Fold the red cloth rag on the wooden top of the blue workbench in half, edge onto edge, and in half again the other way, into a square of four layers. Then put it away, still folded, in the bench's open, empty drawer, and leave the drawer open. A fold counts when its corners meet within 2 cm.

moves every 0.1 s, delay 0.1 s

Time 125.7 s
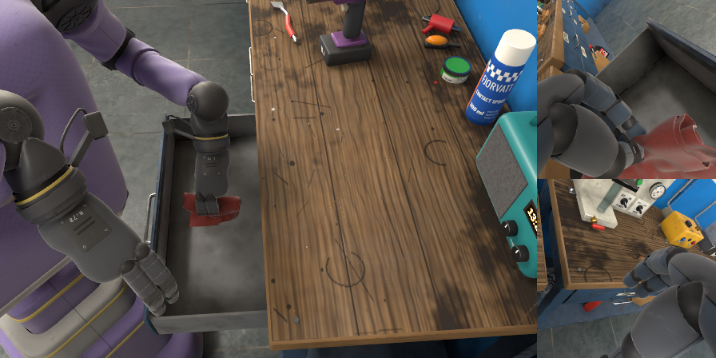C554 R459618306499600500575501434083t517489604i526592607m507592607e400575257 L466685377500600500493500600000t516469605i526455607m507455607e414646448

L494497551501500500500e478472525
L495496551502500500500e478473521
L495493549502500500500
L494485546505500500500
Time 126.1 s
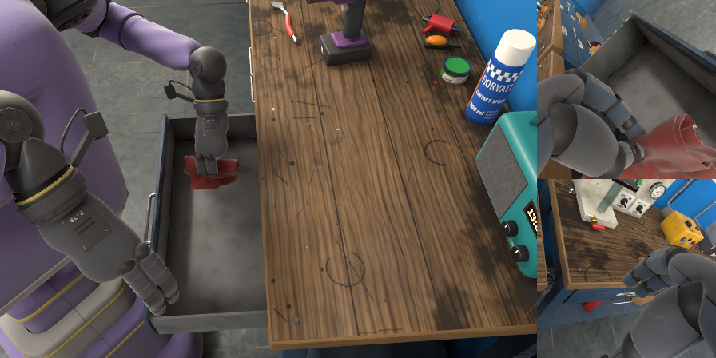C554 R459618306499600500575501434083t517489604i526592607m507592607e400575257 L464683399500600502493498600000t516469605i526455606m507455607e404634458

L494477543509500501500e484486506
L495472541510500501500e484501494
L495473541510500501500e486507490
L495483543513500501500e491500497
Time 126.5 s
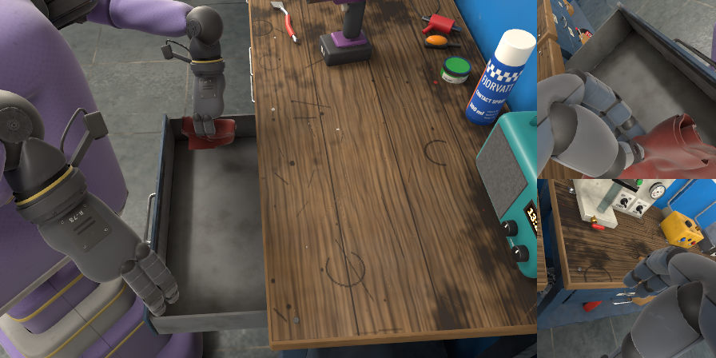C554 R459618306499600500575501434083t517489604i526592607m507592607e400575257 L463672418499599515493485599000t516468605i526455606m507455606e397631458

L495493545515500501500e494500498
L495499547517500501500e495496501
L496502545517499501500e496490505
L496507537515499501500
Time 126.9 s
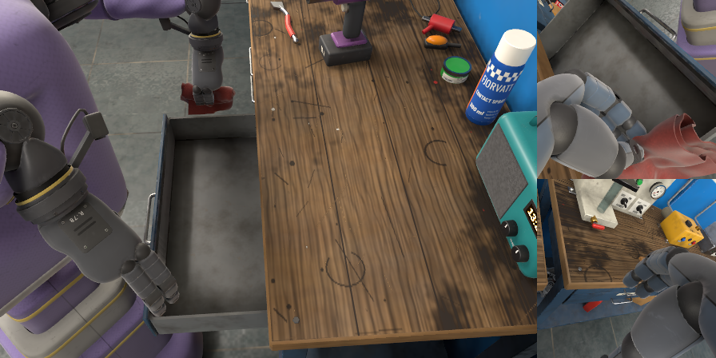C554 R459618306499600500575501434083t517489604i526592607m507592607e400575257 L461671439498593538493462592000t516468605i526455606m507455606e394628458

L497513526512500501500
L498519514509500501500e500508495
L499523505507500500500e500519487
L499524500506500500500e501518487
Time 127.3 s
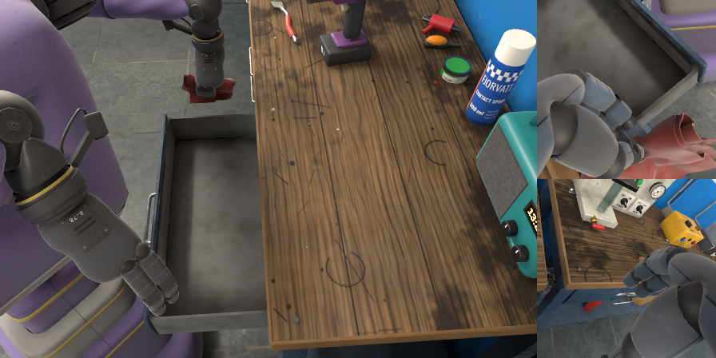C554 R459618306499600500575501434083t517489604i526592607m507592607e400575257 L460679447496586551494449586000t516468605i526455606m507455606e393631456

L499520499505500500500
L499512499
hold
hold
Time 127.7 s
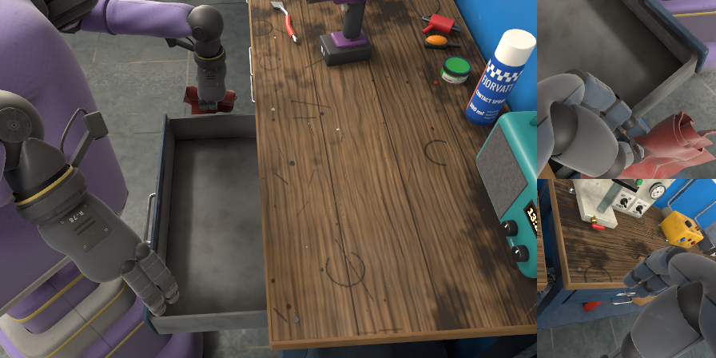C554 R459618306499600500575501434083t517489604i526592607m507592607e400575257 L461685447496584554494445584000t516468605i526455606m507455606e394634454

hold
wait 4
L499499499
L499499491
L500499483
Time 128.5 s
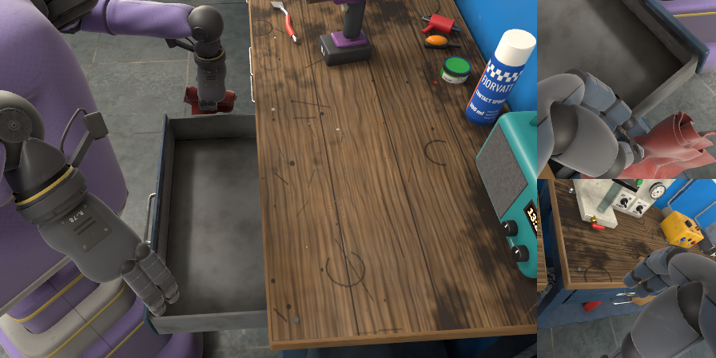C554 R459618307499600500575501434083t517489604i526592607m507592607e400575257 L460685445496584554494446584000t516468605i526455606m507455606e394634454

L501499479
L501500478
L501502480
L501505482
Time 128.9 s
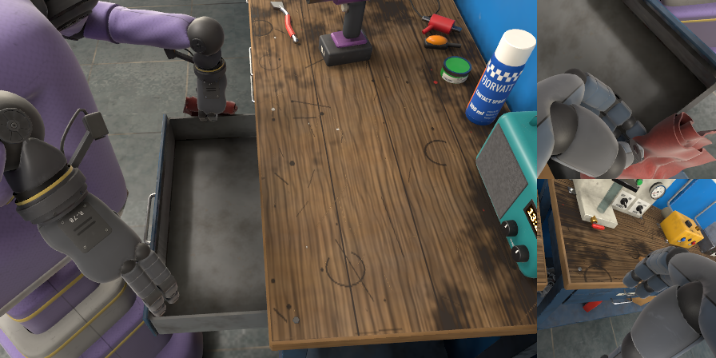C554 R459618306499600500575501434083t517489604i526592607m507592607e400575257 L461686437496584554494446584000t516468605i526455606m507455606e396636453

L501507484
L501507485
L501505486
L501503486
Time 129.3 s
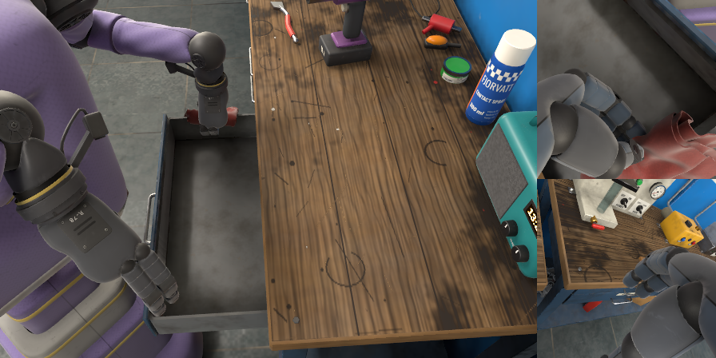C554 R459618306499600500575501434083t517489604i526592607m507592607e400575257 L462689430496584554494446584000t516468605i526455606m507455606e399640450

L501501486
L500500487
L500502488498500500500
L500506490497500500500e501507492
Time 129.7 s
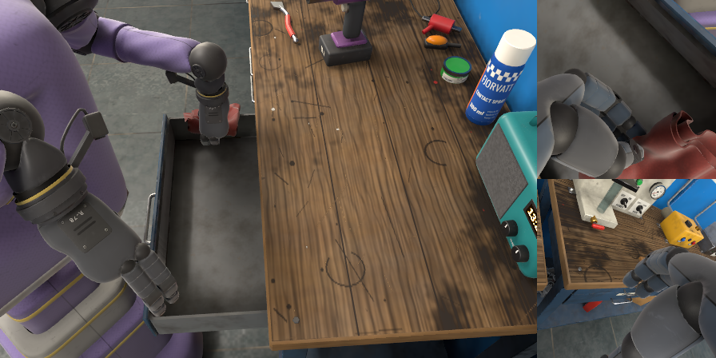C554 R459618306499600500575501434083t517489604i526592607m507592607e400575257 L463691424496585553494447584000t516468605i526455606m507455606e401643448

L500510494494500500500
L500513497492500499500
L499514501491500499500
L499514503491500499500
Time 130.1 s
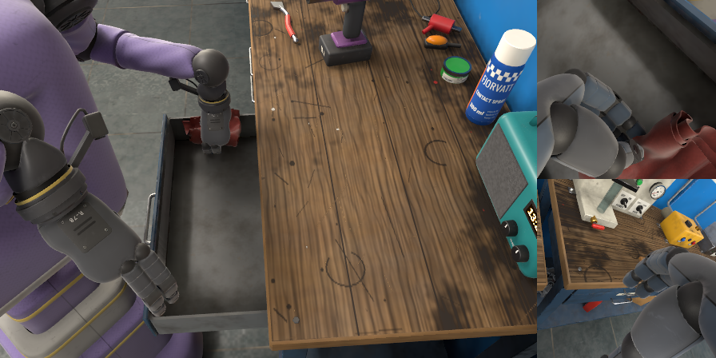C554 R459618306499600500575501434083t517489604i526592607m507592607e400575257 L463697422497590544494456589000t516468605i526455606m507455606e399644446

L499514505491500499500
L499513506492500499500
L499511505492500499500
L500510503492500499500e501497504
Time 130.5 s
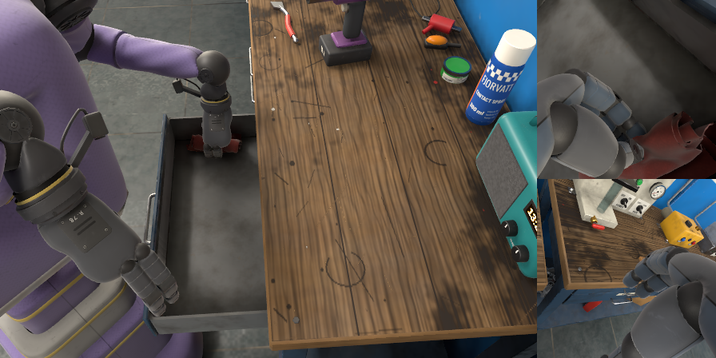C554 R459618306499600500575501434083t517489604i526592607m507592607e400575257 L463703424498595532493468594000t516468605i526455606m507455606e397644445

L500508497494501499500e504497506
L500505492496501500500e505498505
L500502489497500500500
L500501487497500499500
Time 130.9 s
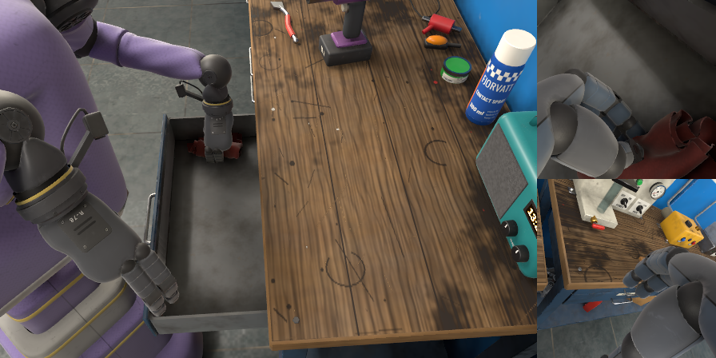C554 R459618306499600500575501434083t517489604i526592607m507592607e400575257 L464706421498597525493474596000t516468605i526455606m507455606e398643447

L500500484497500499500
L500498483497500500500
L501498483497500500500
L501498483497500500500
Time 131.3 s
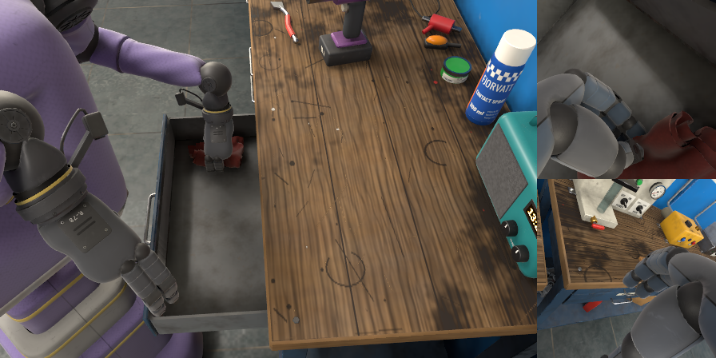C554 R459618306499600500575501434083t517489604i526592607m507592607e400575257 L465706414499598521493479598000t516468605i526455606m507455606e399645445

L500498483497500500500
L500498485497500500500
L500498491
hold
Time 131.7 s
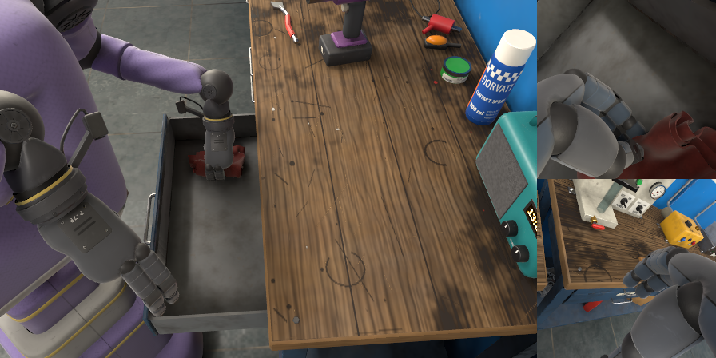C554 R459618306499600500575501434083t517489604i526592607m507592607e400575257 L465706408498598518493482598000t516468605i526455606m507455606e400647443

hold
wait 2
L500498488498500499500e505499504
L501498476495500499500e509501503
L503498469494500499500
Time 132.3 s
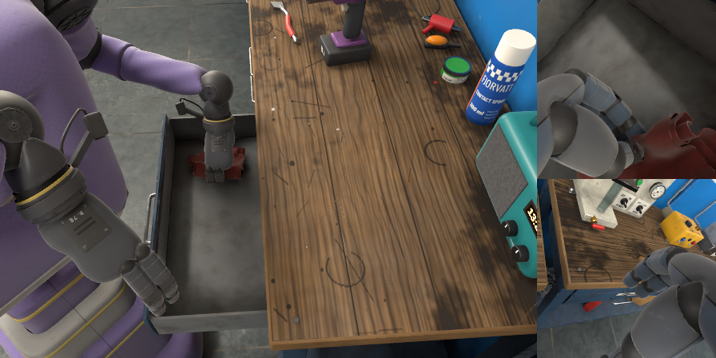C554 R459618306499600500575501434083t517489604i526592607m507592607e400575257 L466706404499599515493485599000t516468605i526455606m507455606e402647444

L504498466494500499500
L503497465493500500500
L503497465493500500500
L503498465493500499500
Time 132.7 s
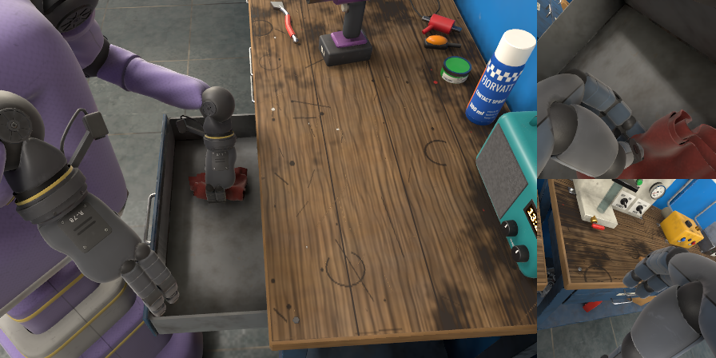C554 R459618306499600500575501434083t517489604i526592607m507592607e400575257 L467706390499600506493494600000t516468605i526455606m507455606e405652438

L503498465493500499500e512506493
L503498469492500499500e512504496
L503498473491500499500
L501498475490500499500
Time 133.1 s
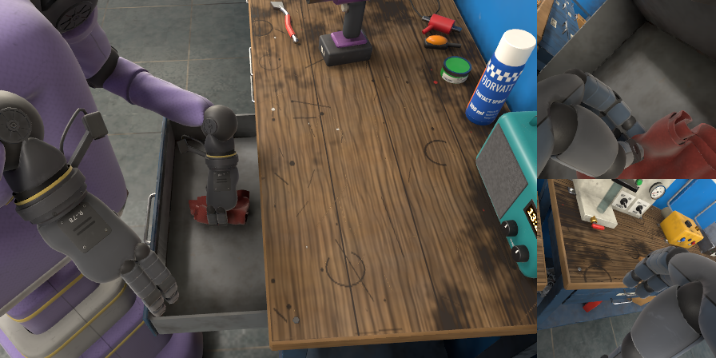C554 R459618306499600500575501434083t517489604i526592607m507592607e400575257 L469706375501600495493505600000t516468605i526455606m507455606e409655435

L501498477490500499500e506504494
L501501481e510502500
L501505486e510502498
L500507492504500500500
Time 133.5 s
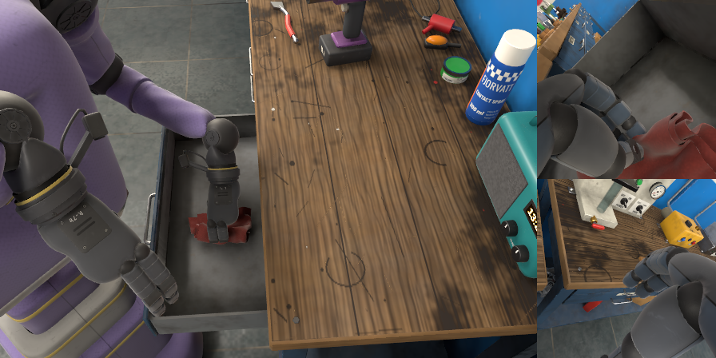C554 R459618306499600500575501434083t517489604i526592607m507592607e400575257 L470706366501599484493516598000t516468605i526455606m507455606e412656433

L499509498508500500500
L499508500509500500500
L499505501508500501500
L499502500
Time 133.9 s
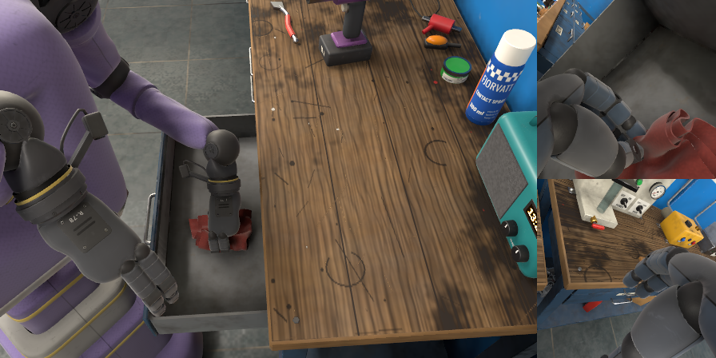C554 R459618306499600500575501434083t517489604i526592607m507592607e400575257 L470710365501600495493505600000t516468605i526455606m507455606e414657431

L499502501502500500500
hold
hold
L499500501t505467482i500522485m500513493
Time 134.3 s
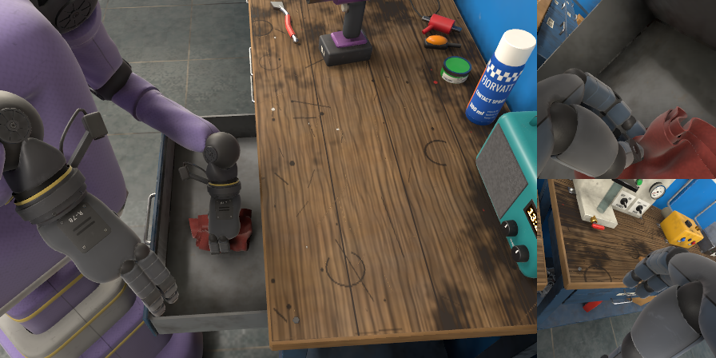C554 R459618306499600500575501434083t517489604i526592607m507592607e400575257 L470710365500600497493503600000t516468605i526455606m507455606e414657431

L499499501t504478489i500513491m500505496
L499499500t501501499i500493499m500489500
L499499499t501518501i500479500m500478500
L499499497t501522501i500478500m500479500
L499499497m500485500
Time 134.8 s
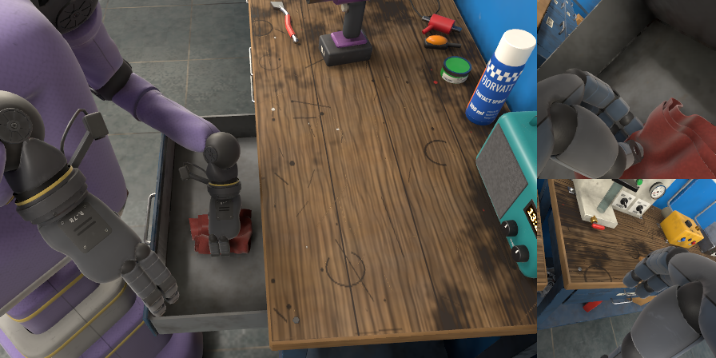C554 R459618306499600500575501434083t517489604i526592607m507592607e400575257 L470710364500600498493502600019t517476605i526441606m507441606e415658430

L499499497t500508500i500494500m500494500
L499499497t500504500i500499500m500499500
L499498497
L499497498t500501500
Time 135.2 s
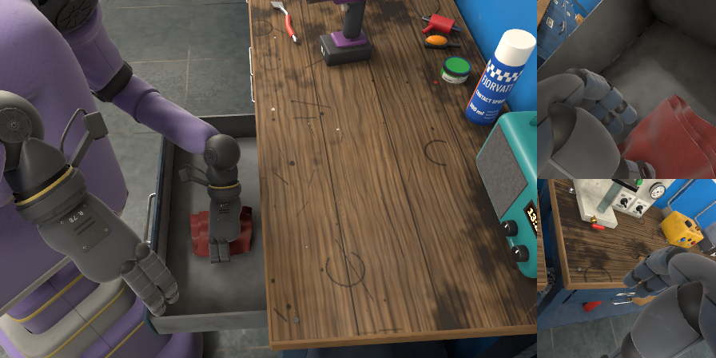C554 R459618306499600500575501434083t517489604i526592607m507592607e400575257 L471710363500600498493502600041t517489605i526432606m507432606e415658429

L499491498
L499483500t500499500
L498479502
L498480505
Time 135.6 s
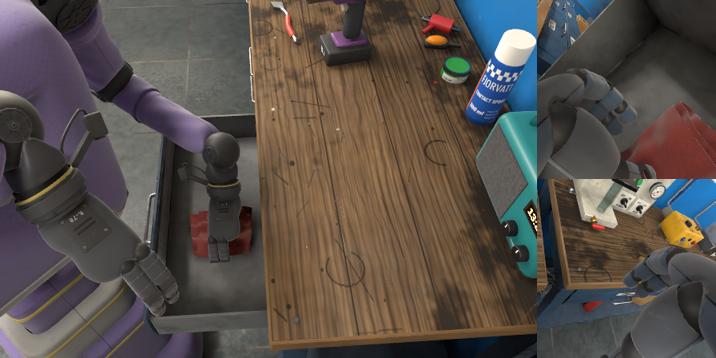C554 R459618306499600500575501434083t517489604i526592607m507592607e400575257 L471706363500600498493502600041t517489605i526432606m507432606e415657431

L498482512t500499500
L497483520e495493513
L496488527
L496493531
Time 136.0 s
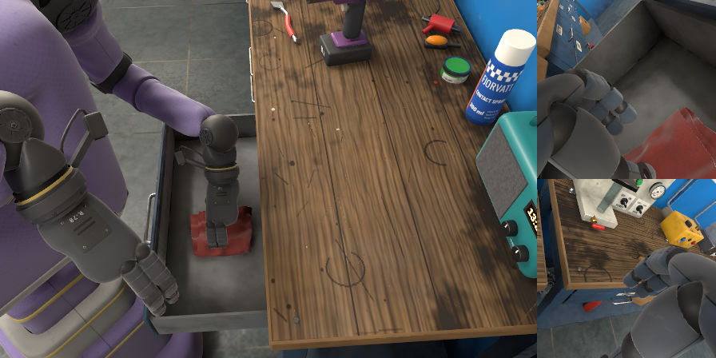C554 R459618306499600500575501434083t517489604i526592607m507592607e400575257 L470698369500600497493503600041t517488605i526432606m507432606e413654437

L496497533
L496501532
L496502527
L497502521
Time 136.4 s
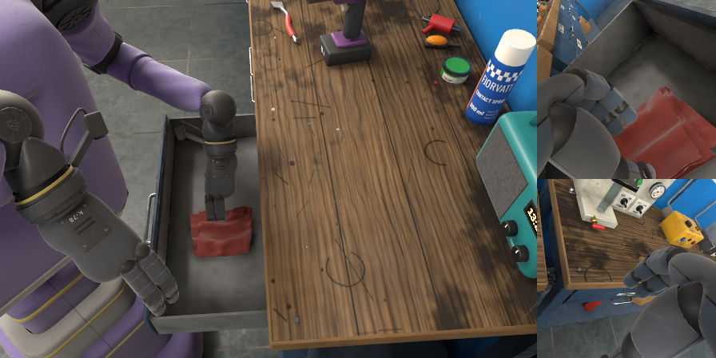C554 R459618307499600500575501434083t517489604i526592607m507592607e400575257 L469698381500600498493502600041t517488605i526432606m507432606e410649443

L497501512
hold
hold
hold
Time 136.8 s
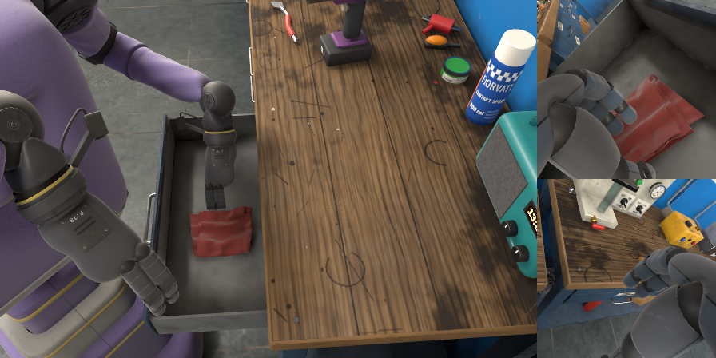C554 R459618306499600500575501434083t517489604i526592607m507592607e400575257 L468699387500600498493502600041t517488605i526432606m507432606e408647446

L498499499500504500500t500496500i500502500m500501500
L497499499500509500500t501484498i500510498m500505499
L495499499500513500500t500493500i500504500m500502500e513499504
L494499499500516500500t501482496i500513497m500507499e515499504
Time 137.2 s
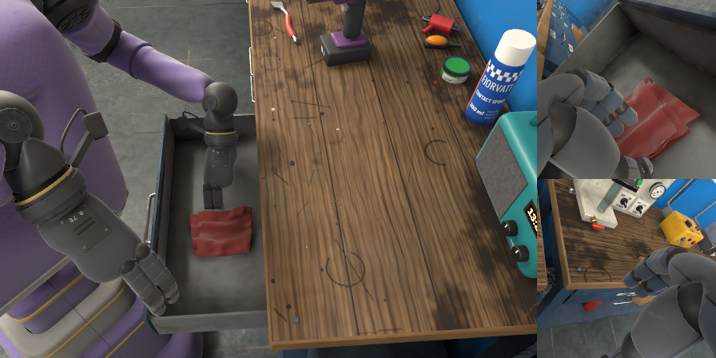C554 R459618306499600500575501434083t517489604i526592607m507592607e400575257 L467699387500600497505503600026t517478605i526437606m507437606e411646448

L494499499500517499500t499506501i500498501m500499501
L495499498500518499500i500497501m500497501
L494499498500518500500
L494499498500518500500
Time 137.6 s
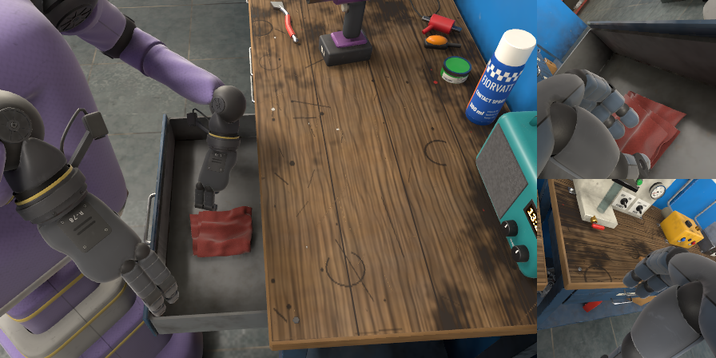C554 R459618306499600500575501434083t517489604i526592607m507592607e400575257 L465699386499600498531503595031t516482606i526436606m507436606e419645450

L494499498500517500500
L494500499501517500500
L494500499501518500500
L495499498500518500500
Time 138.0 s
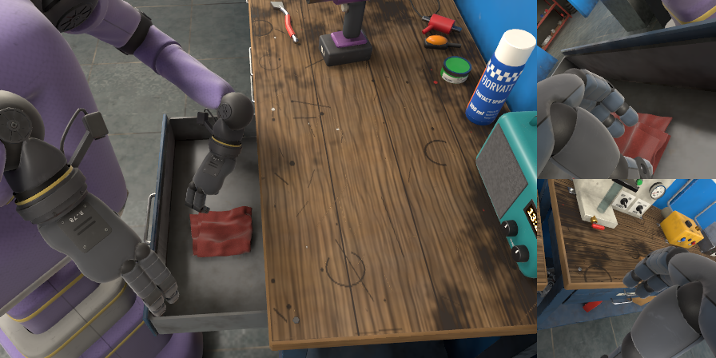C554 R459618306499600500575501434083t517489604i526592607m507592607e400575257 L463700385499600498555502584033t516484606i526435607m507435607e427644451

L494499498500517500500
L494500498500517500500
L495501499500518499500e516502495
L495501499500518499500e515502494
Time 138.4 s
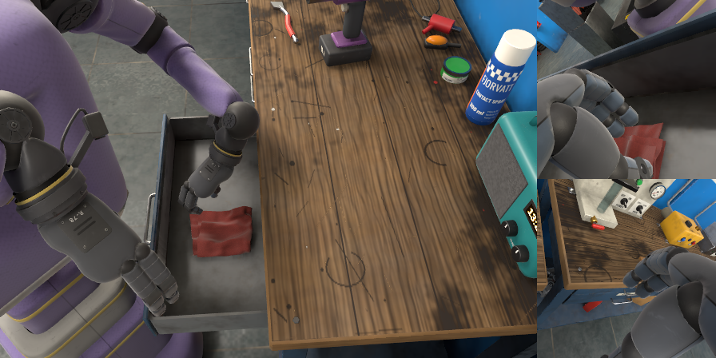C554 R459618306499600500575501434083t517489604i526592607m507592607e400575257 L461700384498600498575502566033t516484606i526435607m507435607e434643450

L494503498500517500500
L494505498500517500500
L494509498500517500500
L494511498501516500500
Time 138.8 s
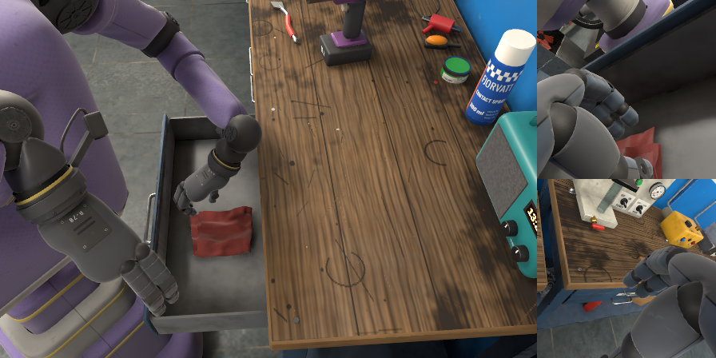C554 R459618306499600500575501434083t517489604i526592607m507592607e400575257 L459702384498600499588502547033t516484606i526435607m507435607e439644448

L495509498501512500500
L497506499500508500500
L498503500499505500500
hold
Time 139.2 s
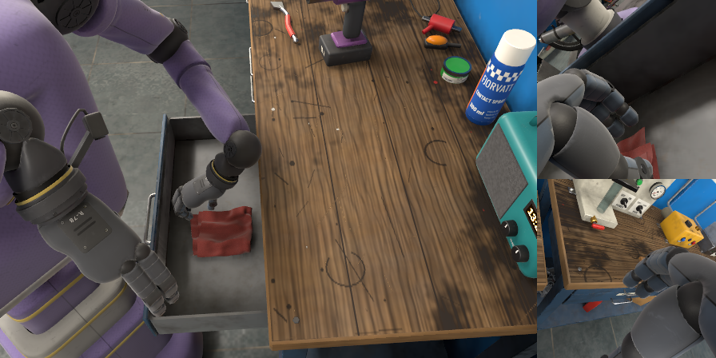C554 R459618306499600500575501434083t517489604i526592607m507592607e400575257 L457707383497600499595503531033t516484606i526435607m507435607e443645444

hold
hold
L499504499
L499509498
L499511498
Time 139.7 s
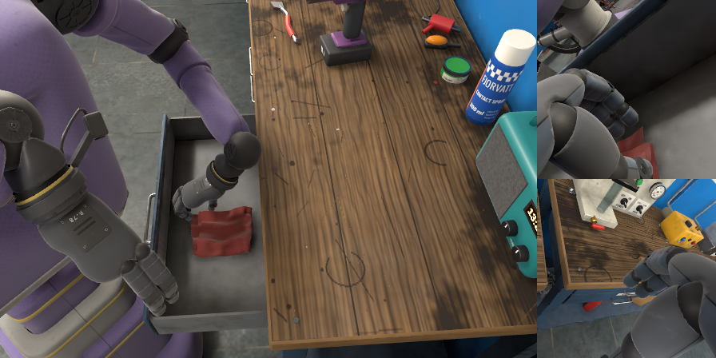C554 R459618306499600500575501434083t517489604i526592607m507592607e400575257 L457708383497600499595503531033t516484606i526435607m507435607e443646443

L499510498
hold
L498505500
Lt499501500
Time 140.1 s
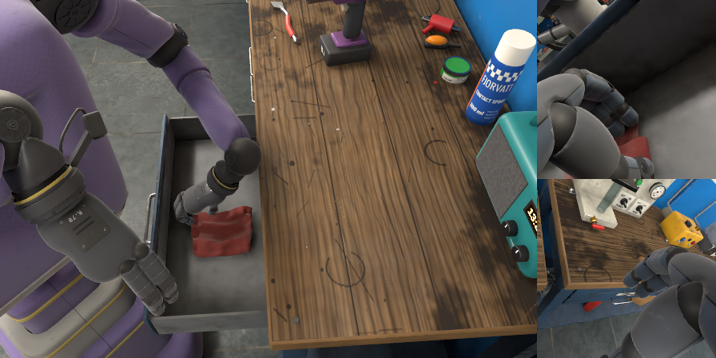C554 R458618306499600500575501434083t517489604i526592607m507592607e400575257 L458711382498600499595502531033t517484605i526435607m507435607e443647443

hold
Lt499495500i500505500m500505500
L499504500500500501500t499496500
L499503501i500505500m500505500
L500503501t499497500i500505500m500505500
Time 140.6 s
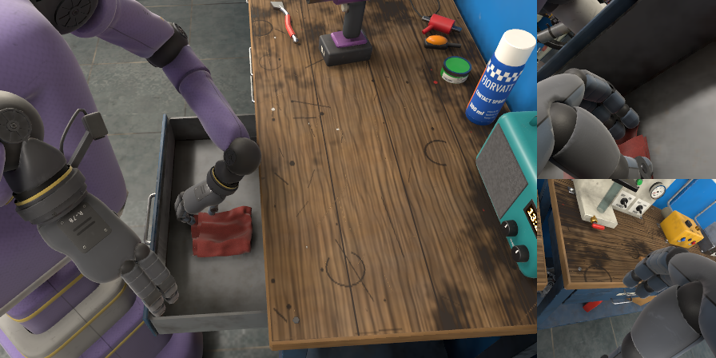C554 R459618306499600500575501434083t517489604i526592607m507592607e400575257 L458711382499600499595501531027t517482605i526439607m507439607e443646443

L500503501
L501503501t500498501
L501503501t500495499i500504498m500502499
L501503501t501482495i500514494m500507497
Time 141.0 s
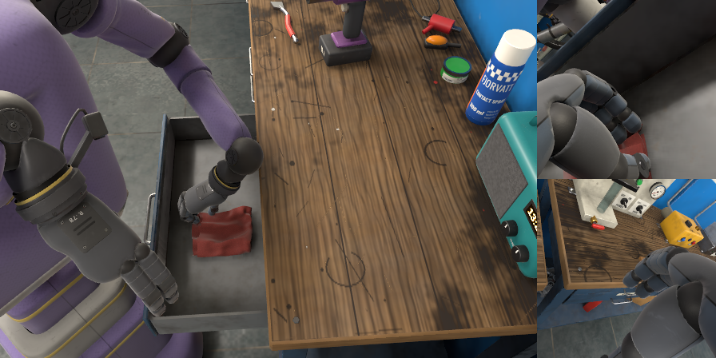C554 R459618306499600500575501434083t517489604i526592607m507592607e400575257 L459711383498600499595502531019t517478605i526443607m507443607e444646443

Lt503471489i500521490m500512496
Lt503475490i500519491
Lt502487495i500512495
Lt501493498i500509497m500503500
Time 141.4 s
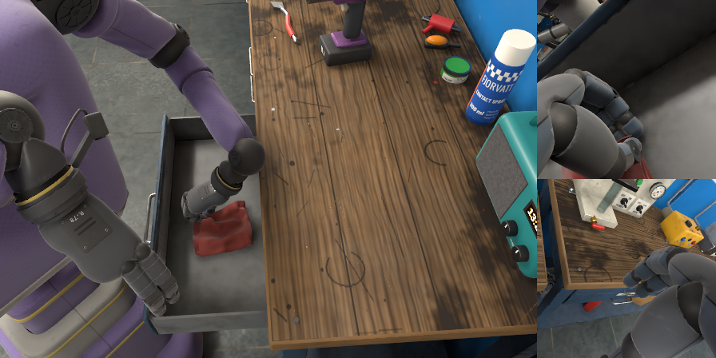C554 R459618306499600500575501434083t517489604i526592607m507592607e400575257 L459711383498600499595502531000t517465602i526452604m507452604e444647442

Lt501497500i500506499m500502501
Lt500500501i500504500m500501501
Lt500501501i500503500
L499501501t500503502i500502500m500500501
L499499501t500504501i500501500
L499495501t500504501
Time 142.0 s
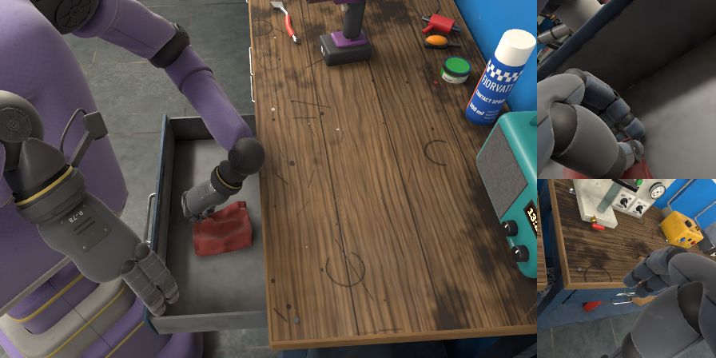C554 R459618306499600500575501434083t517489604i526592607m507592607e400575257 L459711383498600499595503531000t517467604i526452606m507452606e444646442

L499495501i500501500
Lt500502501
Lt500502501
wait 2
Lt500502500i500498500m500497500
Lt500505501i500492501m500492501
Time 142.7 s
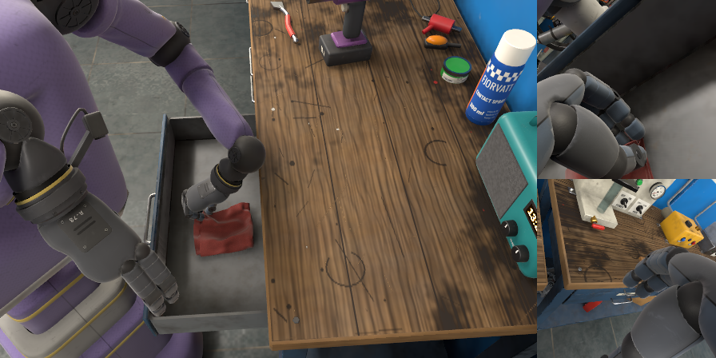C554 R459618306499600500575501434083t517489604i526592607m507592607e400575257 L459710383497600499595503531005t517472605i526452606m507452606e444646443

Lt500508501i500488501m500488501
Lt500507500i500490500m500490500
hold
hold
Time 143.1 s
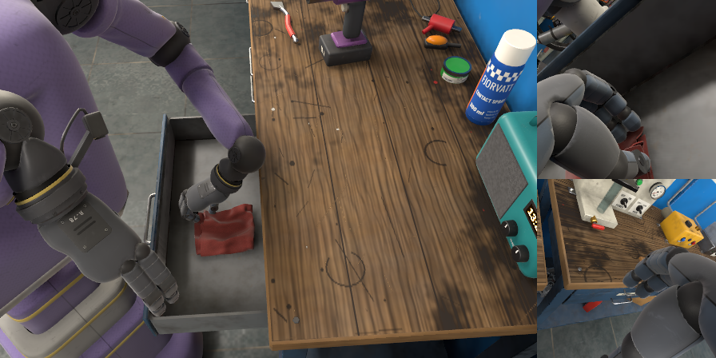C554 R459618306499600500575501434083t517489604i526592607m507592607e400575257 L459710383497600499595503531024t517479606i526440606m507440606e444646443

Li500499500m500499500
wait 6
L499498500
L499492500
L499484500
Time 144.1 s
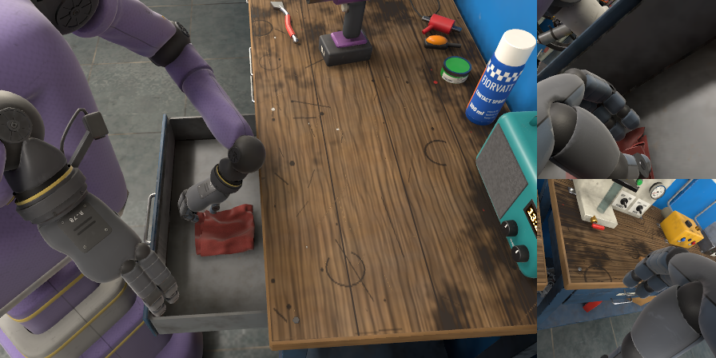C554 R459618306499600500575501434083t517489604i526592607m507592607e400575257 L459709383497600499595503531025t517480605i526439606m507439606e444646443

L498480500e500497503
L499481500
L499487500
L499494500
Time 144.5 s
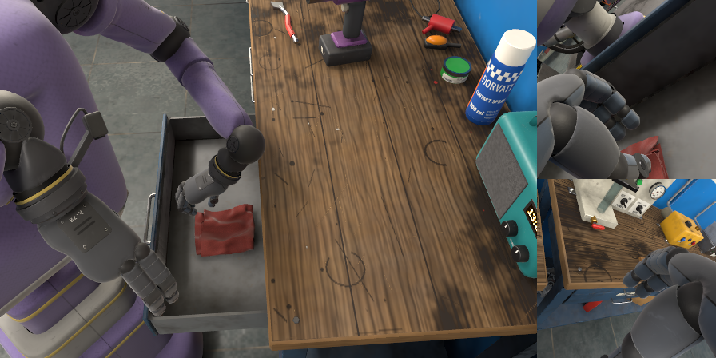C554 R459618306499600500575501434083t517489604i526592607m507592607e400575257 L459702383498600499595502531025t517480605i526439606m507439606e444644445

hold
hold
L499499499501496499500
L499500499503491498500
L499500498504487497500
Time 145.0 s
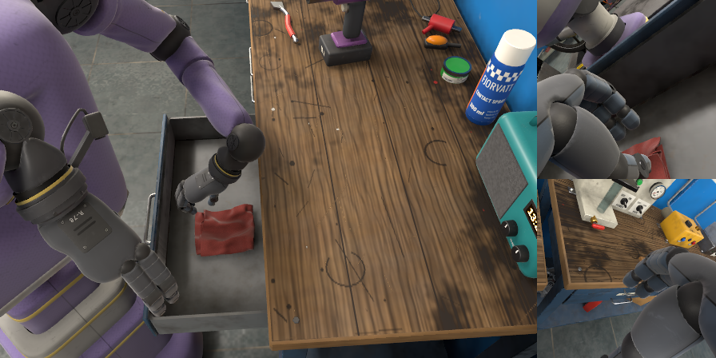C554 R459618306499600500575501434083t517489604i526592607m507592607e400575257 L459702383498600500594501535025t517480605i526439606m507439606e444644445

L500501498504484496500
L500501498504483495500
L500501497504483495500
L500501497504483496500
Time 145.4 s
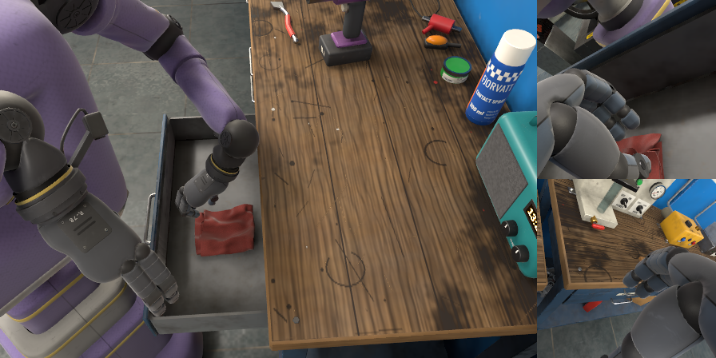C554 R459618306499600500575501434083t517489604i526592607m507592607e400575257 L460702382504600507583493556025t517480605i526439606m507439606e439645447

L500501497505483496500
L500501498505482496500e485506498
L500501498504482496500
L500501497504483496500
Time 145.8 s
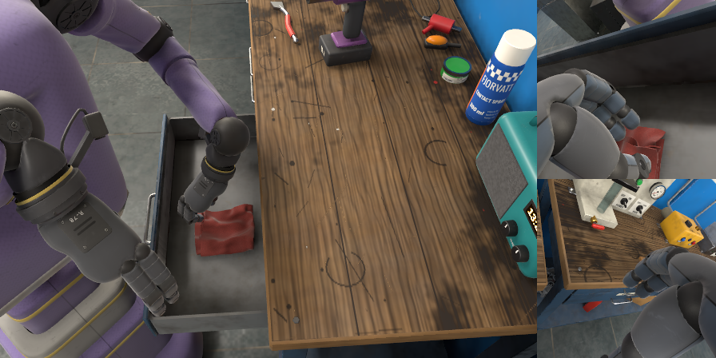C554 R459618306499600500575501434083t517489604i526592607m507592607e400575257 L461703381506599515564484575025t517480605i526439606m507439606e432647446

L500501497505483495500
L500501497505483495500
L500501498504483496500
L500501498504483496500e484507492
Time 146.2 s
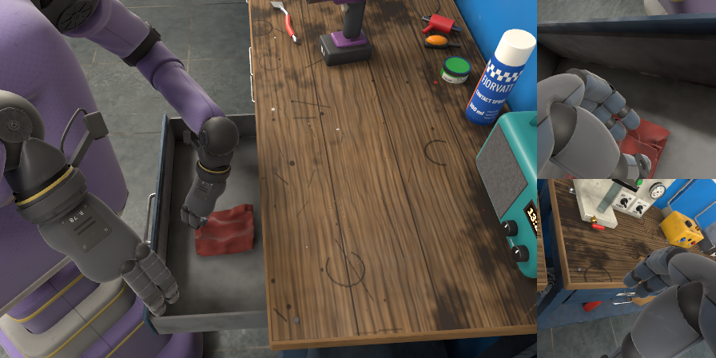C554 R459618306499600500575501434083t517489604i526592607m507592607e400575257 L461704381508597523545476586025t517480605i526439606m507439606e428648445

L500502498505483496500
L500503497505483497500
L501504497505483497500
L501506497506484498500
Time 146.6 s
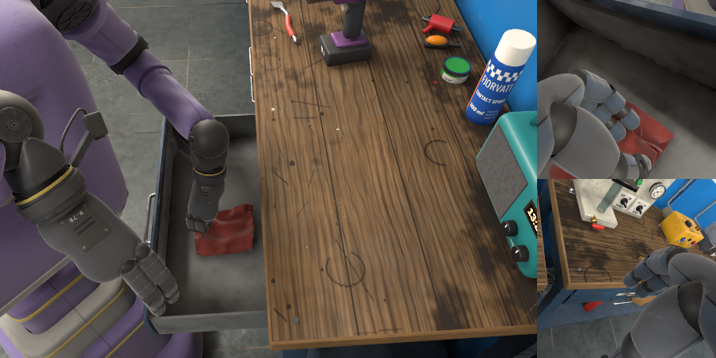C554 R459618306499600500575501434083t517489604i526592607m507592607e400575257 L462706380505594533517467593025t517480605i526439606m507439606e420652441

L501507497506485499500
L500506498504488500500
L500504499503491500500
hold
